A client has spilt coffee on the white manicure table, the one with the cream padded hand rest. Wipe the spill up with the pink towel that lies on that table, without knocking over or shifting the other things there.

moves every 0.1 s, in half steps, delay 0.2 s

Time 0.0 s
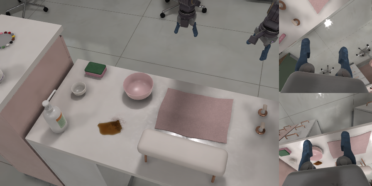C552 R535715489500600500594500465072e534599491 L596702443483598507463487592072e656624426

hold
B500498504
B500492515
B500485529
B500477543
B501471555
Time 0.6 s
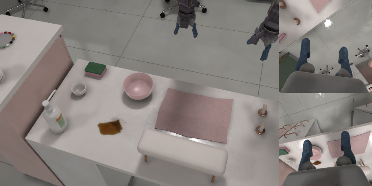C552 R534715487500600500595500468072e533599489 L597702443483598506461487591072e656624427

B501467563
B501464569
B502463572
B502463571
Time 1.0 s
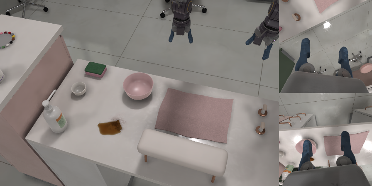C552 R528715476500600500599500485072e527599479 L597702443482598503445487583072e658624437

B501465567
B501469560
B501474551
B501480539
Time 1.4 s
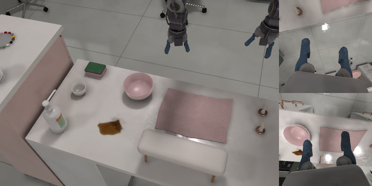C552 R523715461500600500600500507072e521599463 L597702443482598499429487569072e659624451

B500487525
B500495510
hold
hold
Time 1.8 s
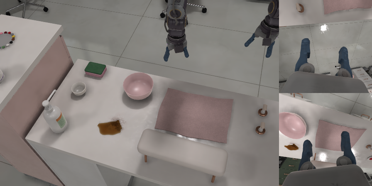C552 R522715453500600500599500517072e520599454 L598702443482598498422487562072e658624458

hold
hold
hold
hold
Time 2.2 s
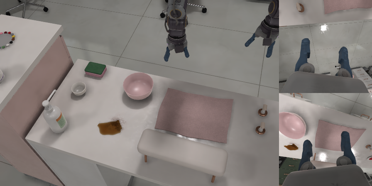C552 R522715453500600500599500517072e520599453 L598702443482598498422487562072e658624459

R500508500e500508500 L500508500e500508500
R500522500e500522500 L500522500e500522500
R500540500e500540498 L500540500e500538500
R500554500e499554494 L500554500e500550498
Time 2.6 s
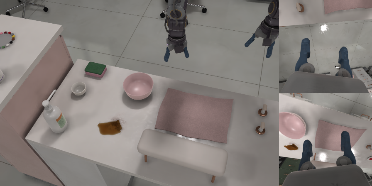C552 R522716453500600500599500517072e520599453 L598703443482598498422487562072e658625459

R500558500e499558492 L500558500e498556498
R500556500e499556494 L500556500e500554498
R500550500e500550500 L500550500e500550500
R500550500e500550502 L500550500e500550500
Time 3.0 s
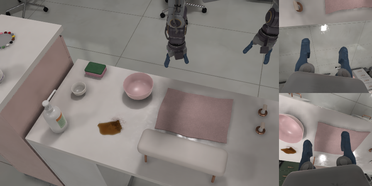C552 R522725453500600500599500517072e520608452 L598712443482598498422487562072e658633458

R500550500e500550502 L500550500e500550500
R500548500e500548502 L500548500e500550500
R500538500e501538508 L500538500e502542502
R500522500e503522510 L500522500e502528502
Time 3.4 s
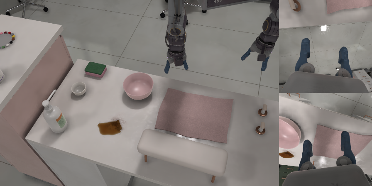C552 R522735453500600500599500517072e520618452 L598722443482598498422487562072e658642458

hold
L500502500
hold
hold
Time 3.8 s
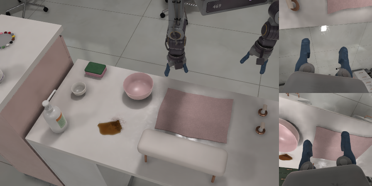C552 R522739453500600500599500517072e520622454 L598725443482598498422487562072e658648459

hold
R503504492501486506500
R506506487501472512500
R508506481502462518500
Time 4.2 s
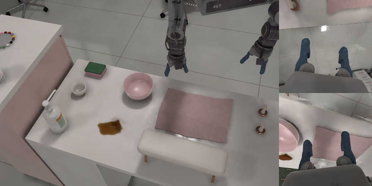C552 R522739453500600500598500517072e520622453 L598726443482598498422487562072e658648459

R509504479502458518500
R509504479502458518500
R509504479502460518500
R509504479502460518500
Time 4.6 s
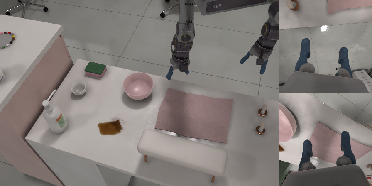C552 R523740450489599500591510540072e529624451 L598726443482598498422487562072e658648459

R509502477502460520500
R509504477502460520500
R509504479502460518500
R509504479500458518500
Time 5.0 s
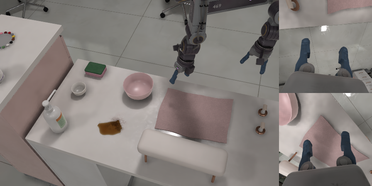C552 R525740445476597496574521564072e543626450 L598726443482598498422487562072e658648459

R509502479500458518500
R509502479502460518500e532516500
R509504479502460518500e521516496
R507504479502460518500e509518491
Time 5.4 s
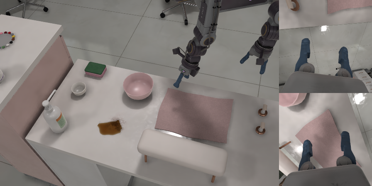C552 R527741441467594490552527581072e552629451 L598726443482598498422487562072e658648459

R509504479502460518500e503520490
R511504477502460518500e503520488
R509502477500460520500e507522489
R509502477500458520500e511522489
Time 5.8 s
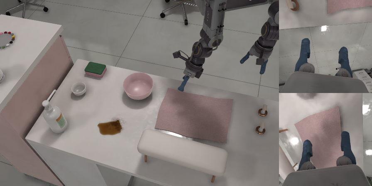C552 R528742437460590482526530592072e553632449 L598726443482598498422487562072e658648459

R511504477500458518500e509524489
R511504477502460518500e509526491
R511504477502460518500e509526491
R511504477502460518500e509526491
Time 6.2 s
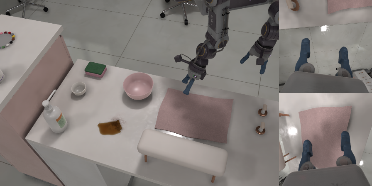C552 R530742433456585471498531595072e554636447 L598726443482598498422487562072e658648459

R511504477500460518500e503528488
R511504477500460518500e503528488
R511504477500460518500e509526491
R511504477502458520500e505526491
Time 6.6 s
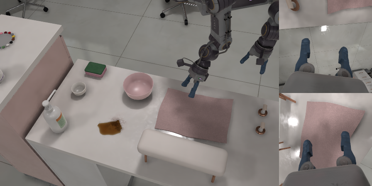C552 R532743429455581462474529592072e555640446 L598726443482598498422487562072e658648459

R511504477502458520500e503526490
R509504477502460518500e507526495
R511504477500460518500e499526490
R513506477500460518500e503526492
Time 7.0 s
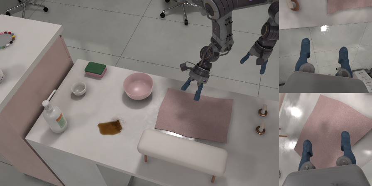C552 R534744424457575450444522580072e556645443 L598726443482598498422487562072e658648459

R513508477502458518500e505524495
R513510475502458518500e497524492
R511510475500458518500e491526489
R511514475500460518500
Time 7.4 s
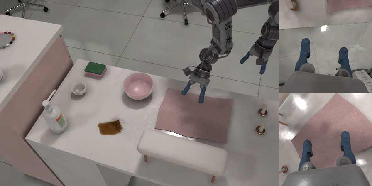C552 R536745420463571440423513563072e556650442 L598726443482598498422487562072e658648459

R509518475500460518500
R510530471500464516500
R506542468501470512500
R499554472501482508500
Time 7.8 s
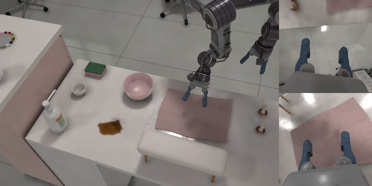C552 R538749415471567432409503542072e556655441 L598726443482598498422487562072e658648459

R495558477
R495542487
hold
hold
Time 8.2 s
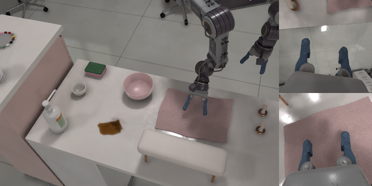C552 R538757411474567430406499535072e556662440 L598726443482598498422487562072e658648459

hold
hold
R500504500
R500510500
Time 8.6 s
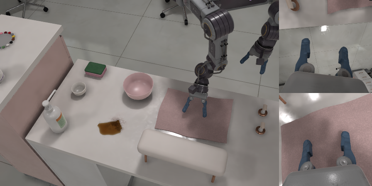C552 R538759411474567430406500535072e556664440 L598726443482598498422487562072e658648459

R500514502
R500516502
R500514500
R500514500
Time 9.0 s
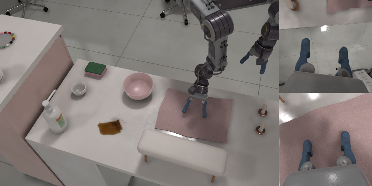C552 R538761411474567430406500535072e556666440 L598726443482598498422487562072e658648459

R500514500
R500500500
hold
hold
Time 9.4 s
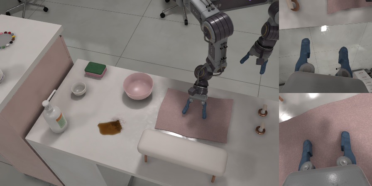C552 R538762411474566430406500535072e556667440 L598726443482598498422487562072e658648459

hold
hold
hold
R500502502500500500490
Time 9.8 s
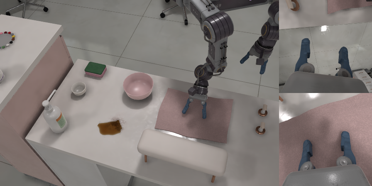C552 R537761411474567430406500535072e556667440 L598726443482598498422487562072e658648459

R500502502500502500490
R500504502500504500490
R500506500500504500490
R502506502502506500490
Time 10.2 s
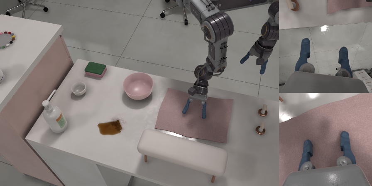C552 R537761411473566430407500536063e556667440 L598726443482598498422487562072e658648459

R500504502502506500490
R500504502502506500490
R498506502500506500490
R500506502500506500490
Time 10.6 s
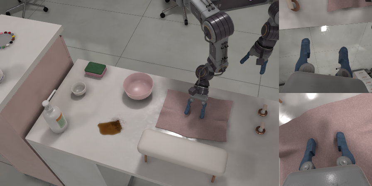C552 R538761411471567431408500539048e556667440 L598726443482598498422487562072e658648459

R500504502502506500490
R500504504502506500490
R500504504502506500490
R500504502500506500490
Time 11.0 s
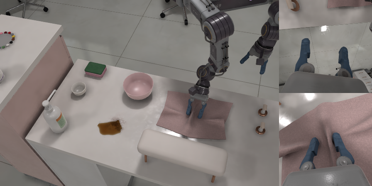C552 R537761411469567432409500542029e557667440 L598726443482598498422487562072e658648459

R500504502500506500490
R500504502502506500490
R500504502502504498492
R500504502502502498494
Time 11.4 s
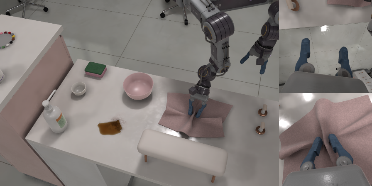C552 R537761411466566433410500545014e557667440 L598726443482598498422487562072e658648459

hold
R500502502500500500500
hold
hold
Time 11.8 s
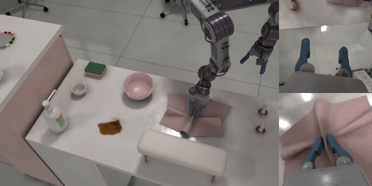C552 R537761411466567434411500546006e557667440 L598726443482598498422487562072e658648459

R492462501
R484422500500502500500
R478394495
R474388495500504502500e469388510
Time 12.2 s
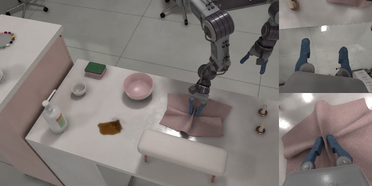C552 R537758411466567434411500546006e556666440 L598726443482598498422487562072e658648459

R468388494500506502500
R457392493498508502500
R436400492498510502500
R418410494498512502500
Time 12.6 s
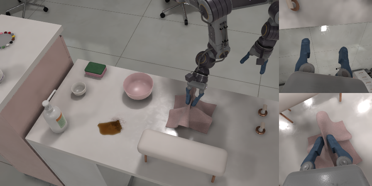C552 R531735410464566435412500548006e549641443 L598726443482598498422487562072e658648458

R402426494500516500500
R390444493500520500490
R382460492500522502500e400464528
R378470491498524502500
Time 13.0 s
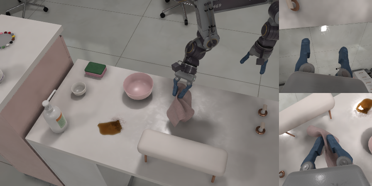C552 R514721409458566438417500556006e534626449 L598726443482598498422487562072e658648458

R374484489498524502500
R373496485498524502500
R371512482498524502500
R373524481498524502500e434536496
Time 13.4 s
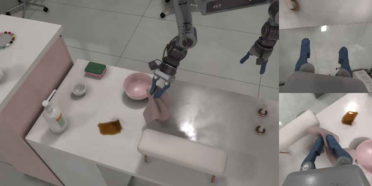C552 R494718407450565443425500566005e521624452 L598726443482598498422487562072e658648459

R379540481498524502500e443552485
R390552480498522502500e452564478
R403566482498520502500e463578469
R417576484500516502500e472584468
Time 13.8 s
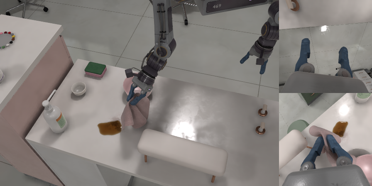C552 R471723403441564451436500577005e509630452 L598726443482598498422487562072e658648459

R435582488500512502500e479586471
R448582494498510502500
R460582495498508500500
R468584496498506500500
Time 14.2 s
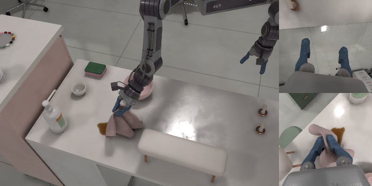C552 R456737400436563457443499582005e503644446 L598726443482598498422488562072e658648459

R474586495500504500500
R478582495500504500500
R486558496
hold
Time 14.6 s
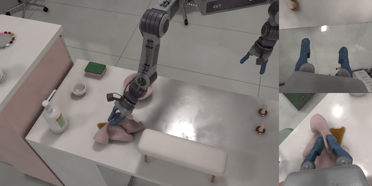C552 R450752400434563459447499585005e502660443 L598726443482598498422488562072e658648459

hold
hold
R502502500
hold
